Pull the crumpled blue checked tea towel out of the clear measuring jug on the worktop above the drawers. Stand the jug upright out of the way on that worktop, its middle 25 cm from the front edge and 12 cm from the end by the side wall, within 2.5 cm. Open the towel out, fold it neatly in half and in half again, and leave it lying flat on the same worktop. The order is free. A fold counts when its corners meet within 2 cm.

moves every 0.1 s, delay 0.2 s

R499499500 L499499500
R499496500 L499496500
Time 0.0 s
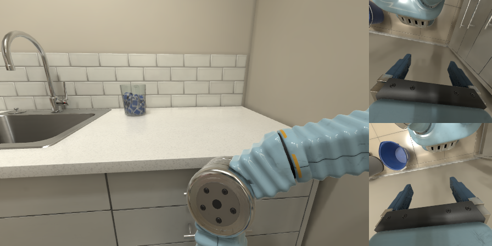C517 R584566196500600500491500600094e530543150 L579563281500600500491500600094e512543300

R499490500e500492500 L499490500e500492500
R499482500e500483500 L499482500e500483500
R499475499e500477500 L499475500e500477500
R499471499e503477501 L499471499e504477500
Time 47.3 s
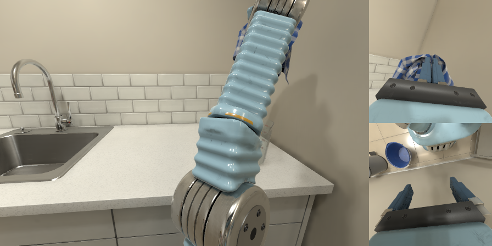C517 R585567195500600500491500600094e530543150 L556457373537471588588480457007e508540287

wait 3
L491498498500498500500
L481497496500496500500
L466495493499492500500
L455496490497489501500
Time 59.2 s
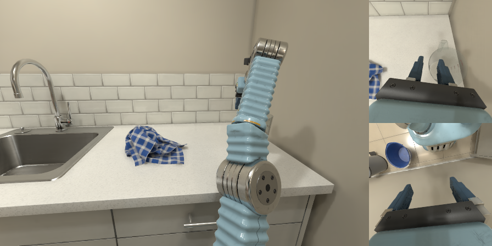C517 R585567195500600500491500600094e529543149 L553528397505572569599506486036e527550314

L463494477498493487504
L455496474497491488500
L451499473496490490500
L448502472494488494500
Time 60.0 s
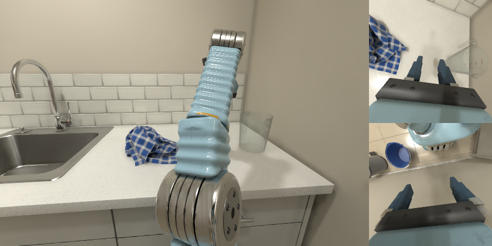C517 R585567195500600500491500600094e530543150 L518529379502577563598487513040e501542289

L446507472491484500500
L448507473492484500500
L453507476493484499500e497499489
L463505481494487499500
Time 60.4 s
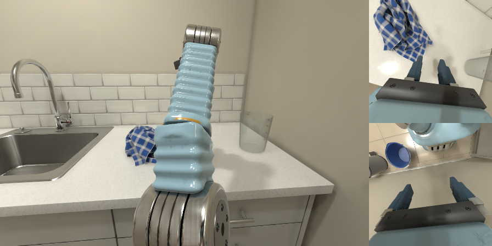C517 R585567195500600500491500600094e530543150 L497533368490584553593488535040e496542283

L475502486496491500500
L487500493
hold
hold
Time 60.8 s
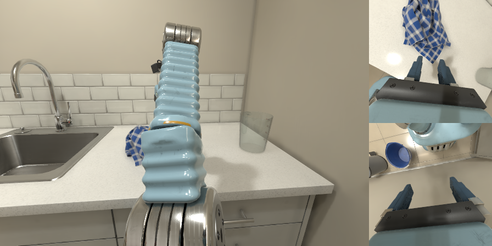C517 R585567196500600500491500600094e530543150 L486535362484587546587490548040e495542280

hold
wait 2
L500499500500499499500
L500500500500497498500
L499500500500495497500
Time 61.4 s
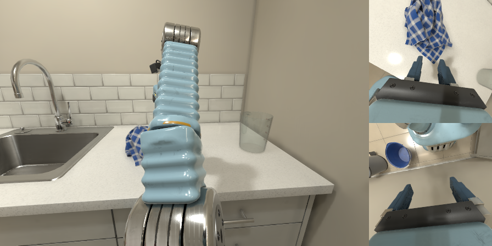C517 R585567196500600500491500600094e530543150 L486535362484587546587490549040e496542281

L499501500500492497500
L500502501501489495500e499500502
L500503501501487494500
L499503501501484493500e498501502
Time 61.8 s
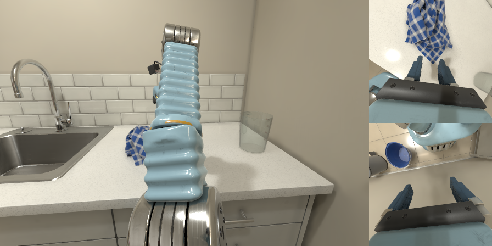C517 R585567195500600500491500600094e530543150 L486536362484588545581486557040e496542281

L500504502501481492500
L500505502502478491500e498501503
L500506502502476490500e498501503
L500506502503474489500e497501504
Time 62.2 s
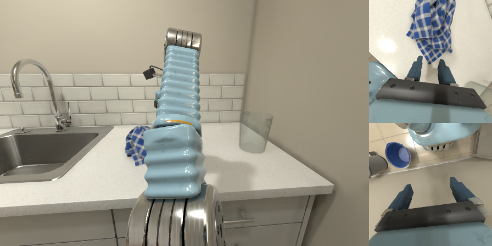C517 R585567195500600500491500600094e530543150 L486538363482589542561477576040e496542282

L500507503503471489500e499501505
L500507503503469489500e499501505
L500507503503467489500e500500505
L501508503504466489500e499500504
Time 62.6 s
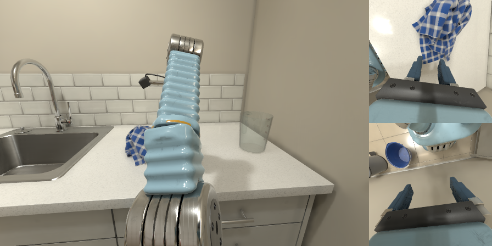C517 R585567195500600500491500600094e530543150 L486541364480590538523467591040e495542284

L501509503505464489500e499501504
L501508503506463489500e499502505
L501508503507461489500e500501506
L501508503507460489500e500501506
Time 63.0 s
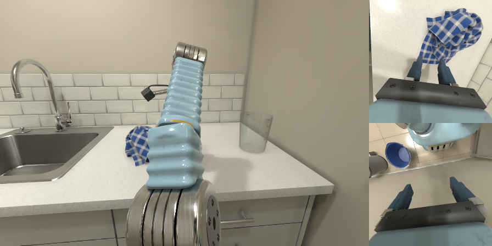C517 R585567195500600500491500600094e530543150 L486545366476591533472461588040e495542286

L501508502507460490500e500501506
L501507502508461490500e500501506
L502507502508461491500e500501505
L502507503509461492500e500500505
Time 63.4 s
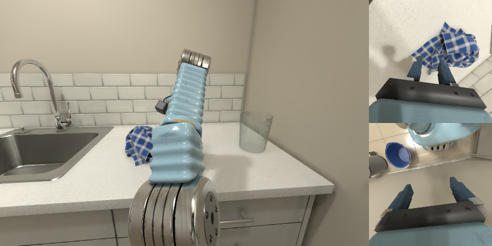C517 R585567195500600500491500600094e530543150 L487548367472592528426461554040e495543288

L501507503509461493500e500500505
L501507502510462493500e500501505
L502507502510463493500e500501505
L502506502510464494500e500501505
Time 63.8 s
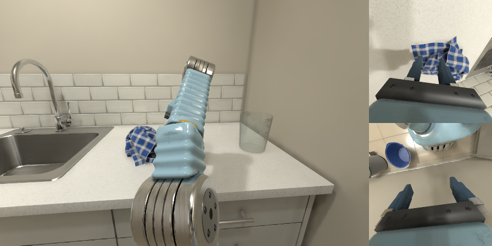C517 R585567195500600500491500600094e530543150 L488552368468592523406466502040e495543290

L502505502510465495500e500501505
L502505501510467496500e500501504
L502504501510469496500e500501503
L501504501510472497500e500501503
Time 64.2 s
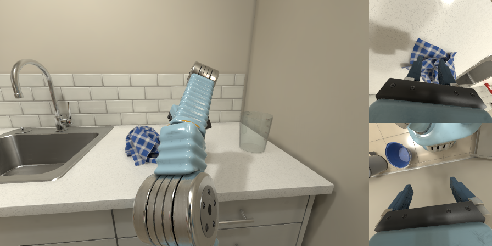C517 R585567195500600500491500600094e530543150 L489555369464591520415476453040e495543292

L501503501510474497500e500501503
L502503501509476498500
L501502500508478498500e501500503
L501502500507481498500
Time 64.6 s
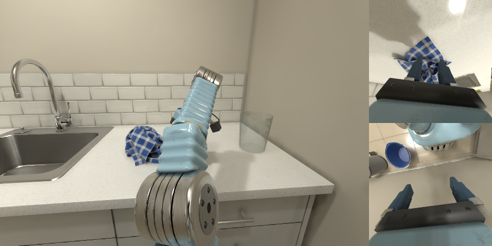C517 R585567195500600500491500600094e530543150 L490557370460590517438488423040e495543293

L501501500507483498500
L501501500506486499500e500501502
L500500500505489500500
L500500500503493500500
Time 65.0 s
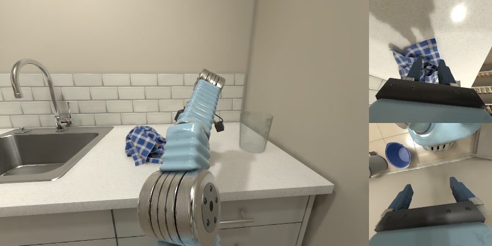C517 R585567195500600500491500600094e530543150 L490558370458589516459497409040e496544294

L500499500502495499500
hold
hold
L500499499
